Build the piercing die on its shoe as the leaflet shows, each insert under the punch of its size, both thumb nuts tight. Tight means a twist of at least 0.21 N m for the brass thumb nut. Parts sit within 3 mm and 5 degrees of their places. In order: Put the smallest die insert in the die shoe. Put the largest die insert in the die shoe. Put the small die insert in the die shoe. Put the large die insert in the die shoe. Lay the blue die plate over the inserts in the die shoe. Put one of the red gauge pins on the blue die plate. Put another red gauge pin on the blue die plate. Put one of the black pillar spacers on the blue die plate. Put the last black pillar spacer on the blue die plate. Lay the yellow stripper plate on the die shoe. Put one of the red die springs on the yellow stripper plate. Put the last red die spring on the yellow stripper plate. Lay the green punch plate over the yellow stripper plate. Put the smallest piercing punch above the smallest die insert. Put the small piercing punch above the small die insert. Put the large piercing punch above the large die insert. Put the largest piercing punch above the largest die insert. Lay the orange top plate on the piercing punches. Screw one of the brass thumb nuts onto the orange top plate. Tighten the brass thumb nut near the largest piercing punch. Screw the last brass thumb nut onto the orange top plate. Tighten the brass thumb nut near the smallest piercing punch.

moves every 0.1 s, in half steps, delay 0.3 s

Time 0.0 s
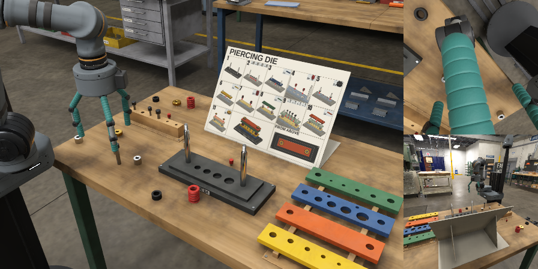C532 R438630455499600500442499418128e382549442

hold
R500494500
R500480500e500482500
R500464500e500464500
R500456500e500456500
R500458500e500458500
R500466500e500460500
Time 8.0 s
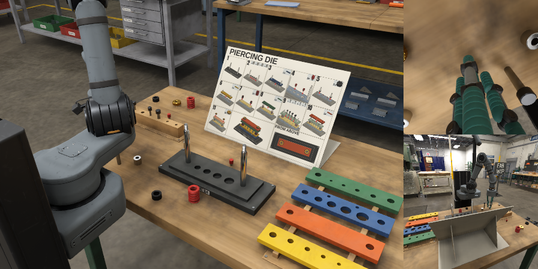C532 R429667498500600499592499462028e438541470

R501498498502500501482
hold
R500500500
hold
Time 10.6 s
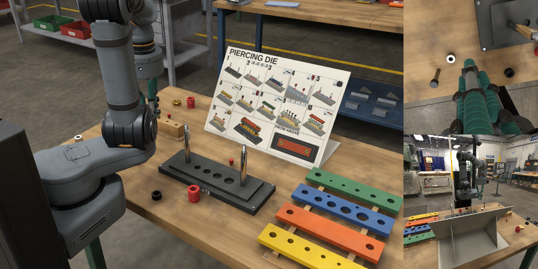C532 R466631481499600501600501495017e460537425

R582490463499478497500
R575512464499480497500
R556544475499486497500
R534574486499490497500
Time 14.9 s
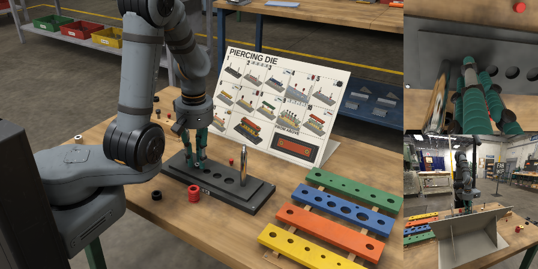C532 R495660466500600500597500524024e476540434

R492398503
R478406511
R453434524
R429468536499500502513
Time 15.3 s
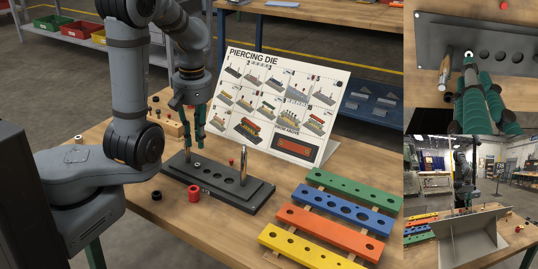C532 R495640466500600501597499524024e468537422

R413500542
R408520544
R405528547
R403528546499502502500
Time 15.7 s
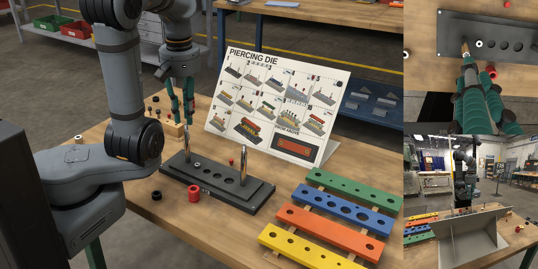C532 R486626471500600501597499523025e463537418

R404528545
R406528545501500503500
R406528545
R406528545
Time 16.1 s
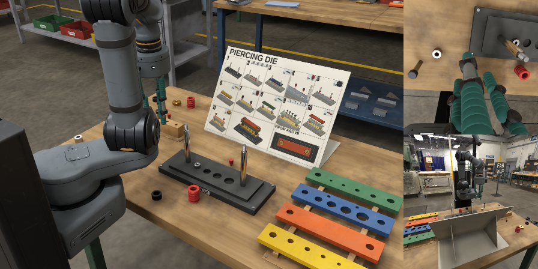C532 R466631481501600500597499523037e461537426

R405530547
R405530547
R405528547501502503500
R407528548
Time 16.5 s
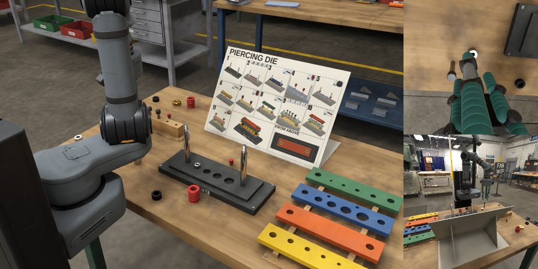C532 R446637491501600499597499523037e456537439

R407528548
R406528545
R406528545
R407528546
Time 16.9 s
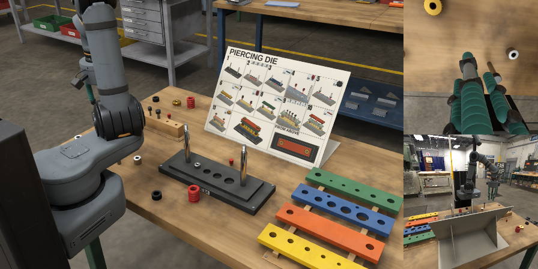C532 R426644501501600499598499522037e445539455

R414526545e447528550
R425522540e452528543
R449516529503500503500
R468510519
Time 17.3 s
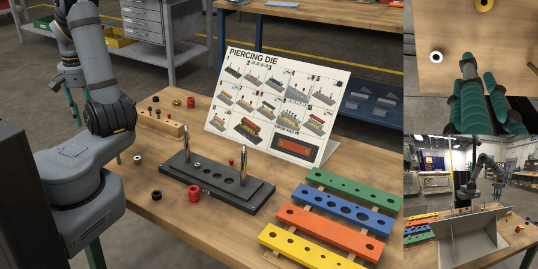C532 R405650510501600499598499522037e430543470

R485504509
hold
hold
hold
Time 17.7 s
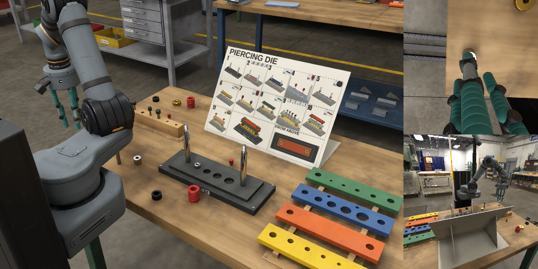C532 R393654517500600500598500522037e422547477

R502508501
R504518500
R505532498
R505542498
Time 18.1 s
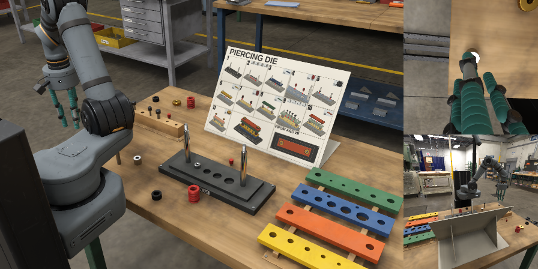C532 R393654517500600500598500522037e422547477

R505544498
R503538499
R503530499
R500520500
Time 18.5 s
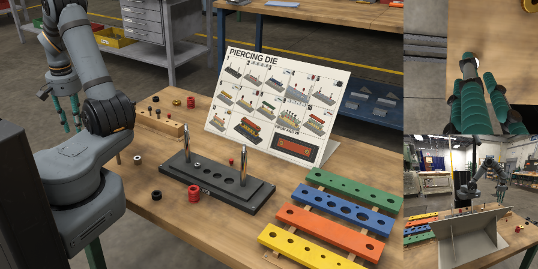C532 R393660517500600500598500522037e421549479

R500510500
hold
R500500500
R500500500500500500482
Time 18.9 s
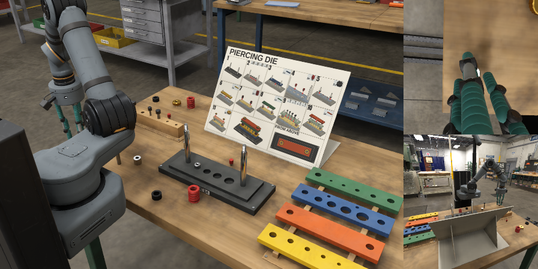C532 R394667517500600500598500522037e419552482

hold
hold
hold
hold
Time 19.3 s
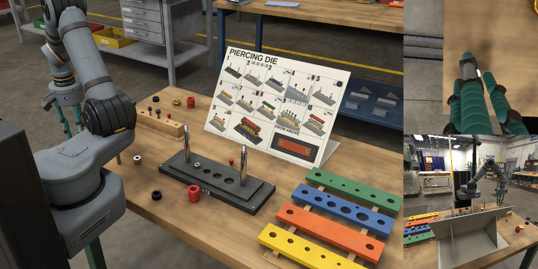C532 R394667517500600500598500522036e419552482

hold
R500500500500500500492
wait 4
R501486498
R504472495500502500500
R522462479500504500500
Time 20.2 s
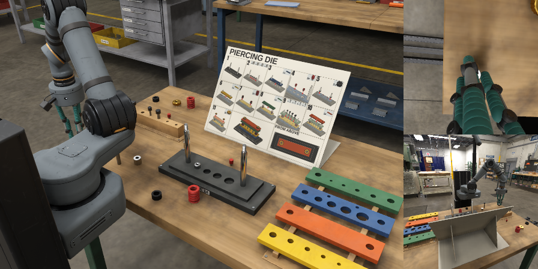C532 R394668517500600500598500522026e419552482

R543458459498508499500
R560456445500510500500
R565458436498510499500
R568460435498512499500
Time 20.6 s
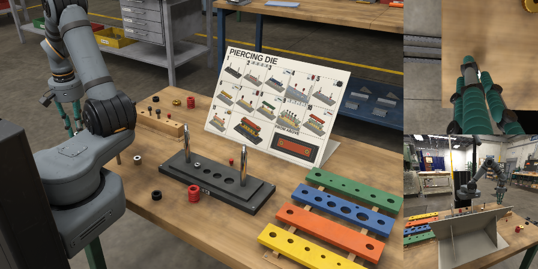C532 R396663515500600501598500520026e422549479

R568460435496512498500
R568462435496512498500
R566462434498512499500
R566460434498512499500
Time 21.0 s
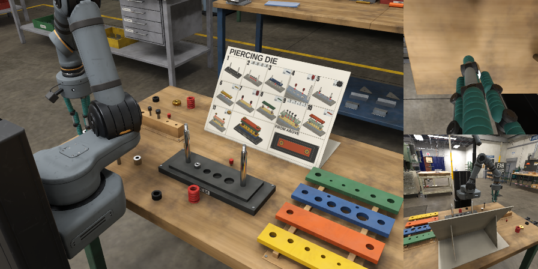C532 R409653502499600502599501512026e435541464

R568460435496510498500
R570462436496512498500
R572464437498512499500e561502415
R575470438498512499500e555502419
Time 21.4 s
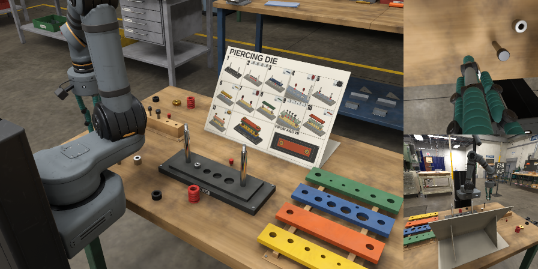C532 R424645488499600502600501504026e450537445

R581478440498512499500e537502420
R584488448498514499500e522502425
R589500457498514499500e508500434
R593510463499512497500e498498454
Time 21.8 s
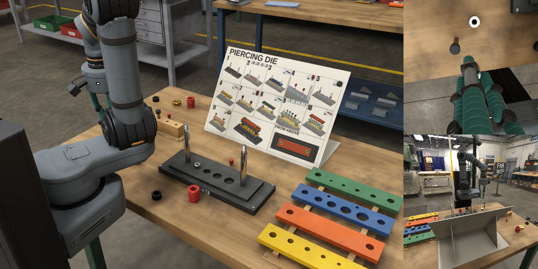C532 R439637474500600501600500495026e463537426

R597518469499512497500e493498471
R597526475499512497500e496500490
R595532479499512497500
R596534481502512496500
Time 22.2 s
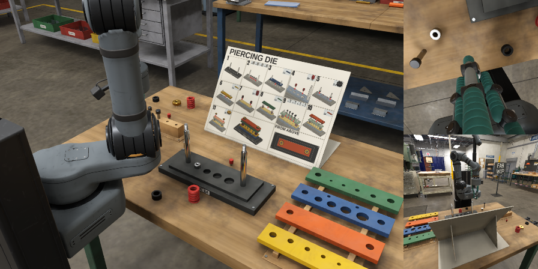C532 R458637464499600500599501485026e465537410

R598534482502512496500
R596534481500512496500
R596532481500512496500
R595532481501512498500
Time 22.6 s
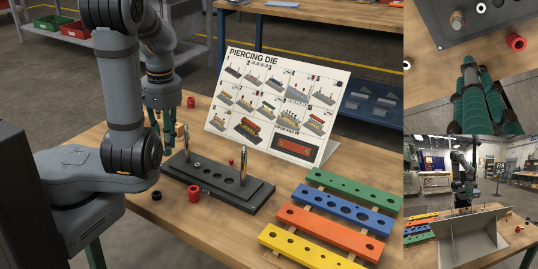C532 R478643458499600500597501476026e466537410

R596534481501512498500
R594532482500512496500e552522515
R585530483500510496500
R562522487501508498500
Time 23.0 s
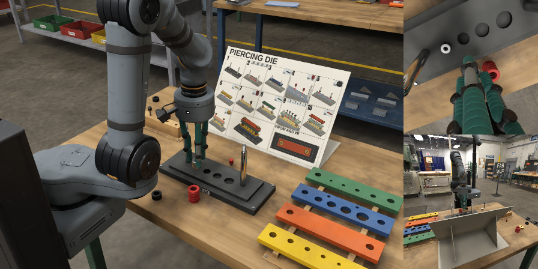C532 R498650454498600500595501468026e473539416

R540514493
R520506499
R506500500
R502498501501502498500
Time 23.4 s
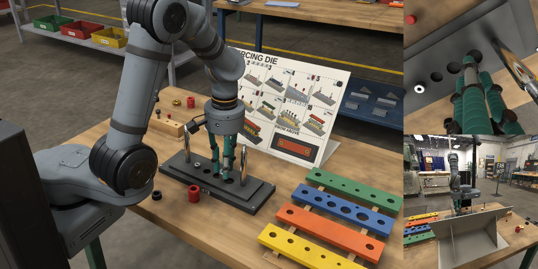C532 R515657450499600500592501460026e484544419

hold
hold
hold
R497502501
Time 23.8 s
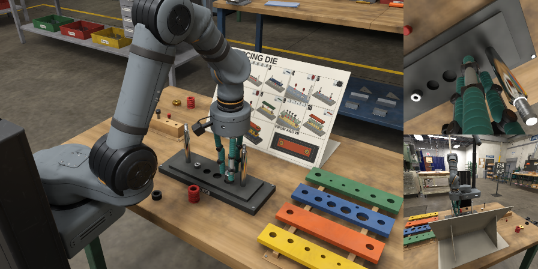C532 R517657450500600500591500460026e485544419

R495506502
R497508503
R499508502
R500508500
R501510498
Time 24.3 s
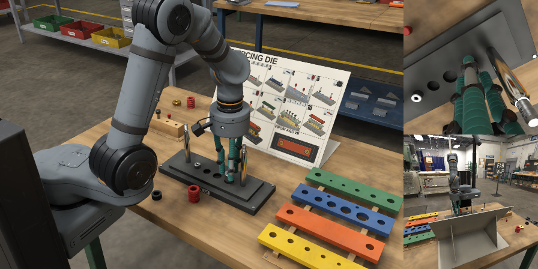C532 R517658450500600500591500459026e485545419

R500510500
R500510500
R500508500
R500506500
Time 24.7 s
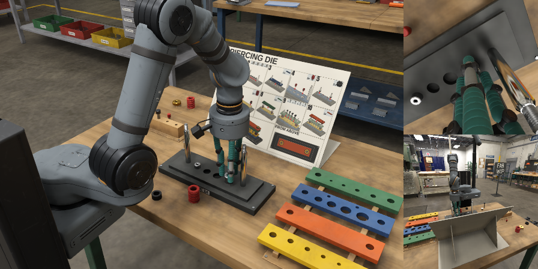C532 R517660450500600500591500459026e486545420

R500504500
hold
hold
R500500500
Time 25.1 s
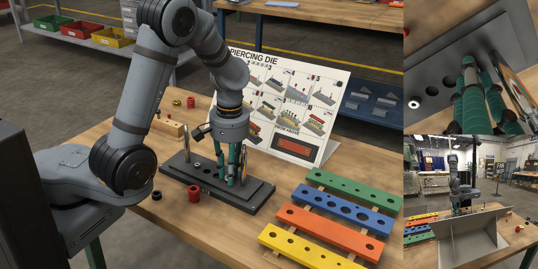C532 R517662450500600500591500459026e487546421

hold
hold
hold
R500500500500500500514
R500500500500500500507
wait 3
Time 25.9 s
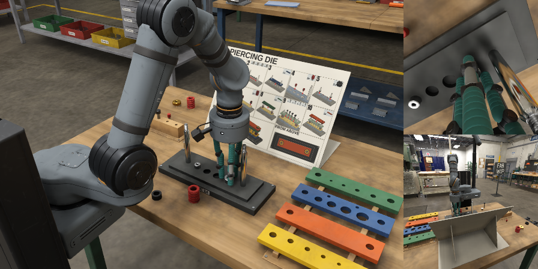C532 R517662450500600500591500459030e487546421

hold
R500488500
R498476504500498500500
R495470517500494500500
R487470536500488500503
R480480565498478499503
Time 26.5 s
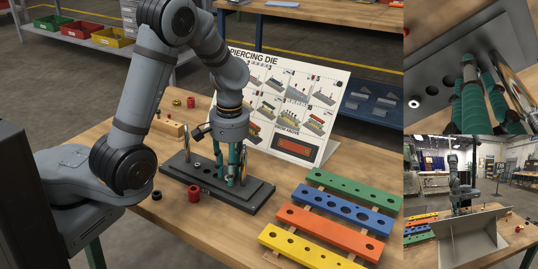C532 R517661450500600500591500459033e487545421

R472494588498470499497
R469502602500466500500
R465502605500464500500
R458500602500464500500
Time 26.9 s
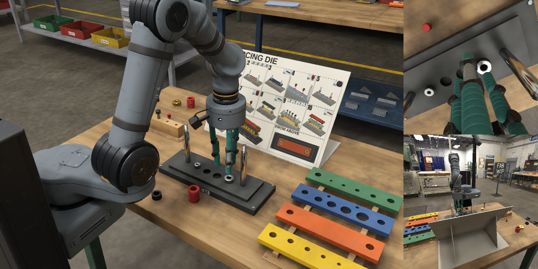C532 R515655458500600500595500468036e484544423

R449498598500464500500
R440496594502464501500
R434496587502464501500
R431496573502468501500
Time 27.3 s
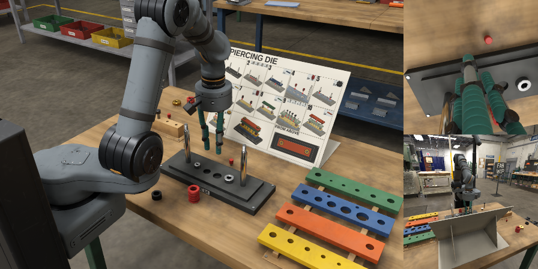C532 R507655480500600499600500494031e483547439

R434496561502472501500
R448498541500480500500
R469498524500488500500
R485498509502494501500
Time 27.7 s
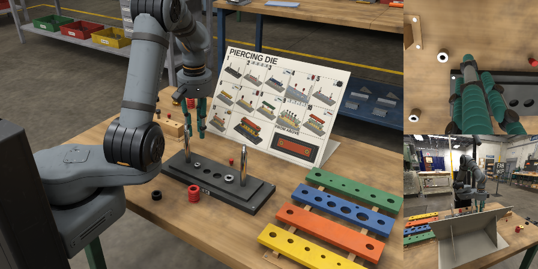C532 R494654499500600500598500521031e478548452

hold
hold
hold
R500510500
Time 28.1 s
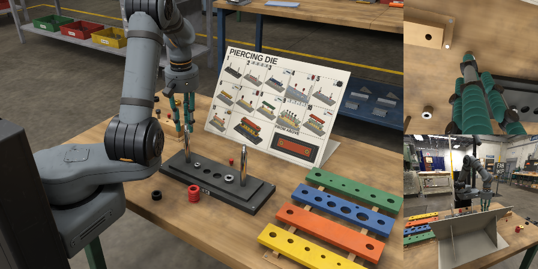C532 R486654505500600500595500531031e474549456

R500520500
R503534499
R503542499
R501544498e506520511
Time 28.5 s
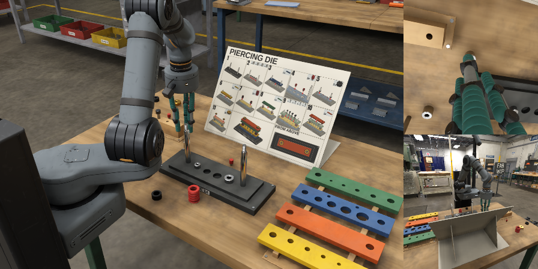C532 R486655505500600500595500531031e474549456

R501538498e505518509
R501528498e504514506
R500520500
R499512502
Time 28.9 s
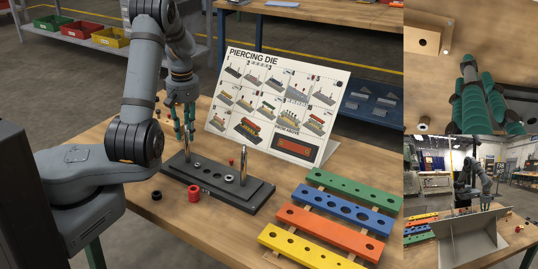C532 R486663505500600500595500531031e475552459

hold
hold
R501500498500500500482
hold
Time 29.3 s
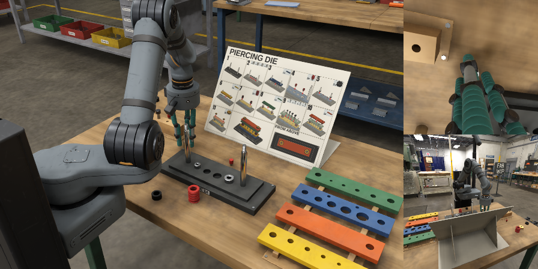C532 R486668504500600500595500531031e476555461

hold
hold
hold
hold
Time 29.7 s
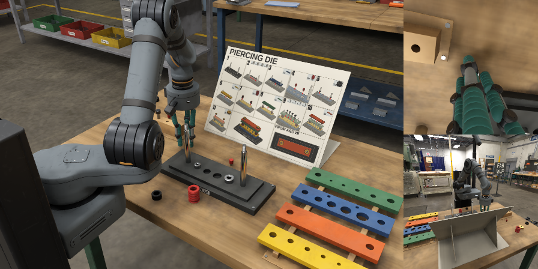C532 R486668504500600500595500531023e476555461

R500500500500500500492
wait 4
R502486501
R504474495
R520468478
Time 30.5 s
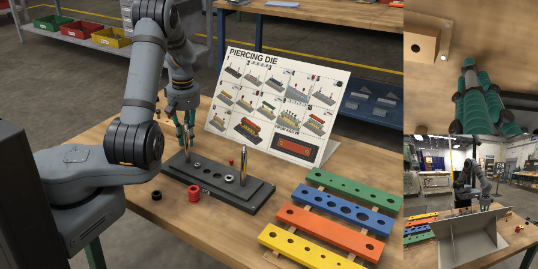C532 R486668504500600500595500531020e476555461

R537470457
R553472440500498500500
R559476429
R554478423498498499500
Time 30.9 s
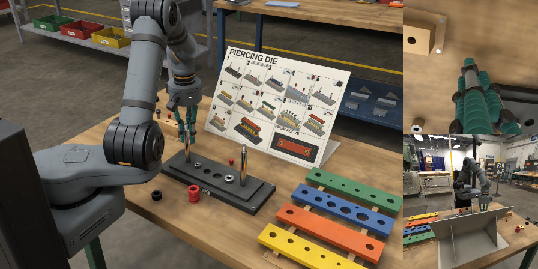C532 R489663501500600500595500531020e476553458

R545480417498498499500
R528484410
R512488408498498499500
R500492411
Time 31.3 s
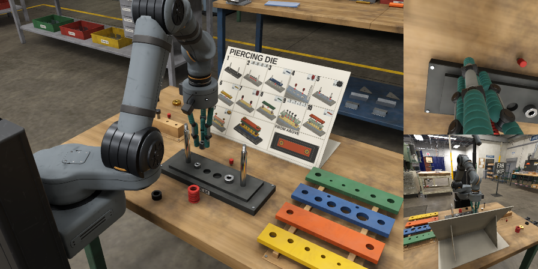C532 R500657486500600501595500533021e480548444

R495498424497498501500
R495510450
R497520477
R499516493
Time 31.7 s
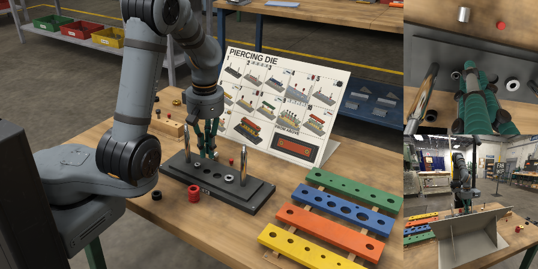C532 R502655466500600501594499534012e479543429

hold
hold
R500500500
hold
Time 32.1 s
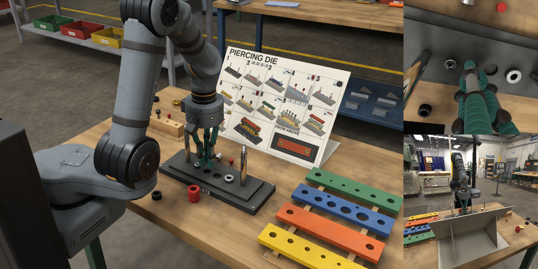C532 R502658461500600500594500535012e479543425

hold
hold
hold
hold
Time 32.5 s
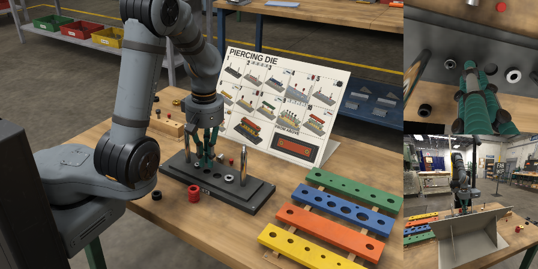C532 R502658461500600500594500534012e479543426

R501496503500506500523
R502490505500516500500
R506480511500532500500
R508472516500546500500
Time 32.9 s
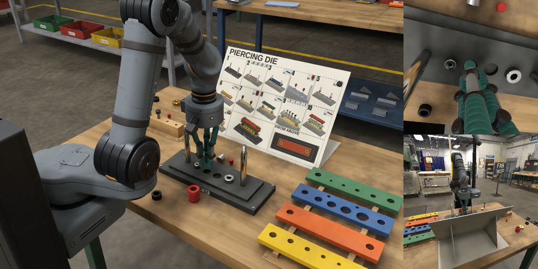C532 R502658461500600500594500534012e479543426

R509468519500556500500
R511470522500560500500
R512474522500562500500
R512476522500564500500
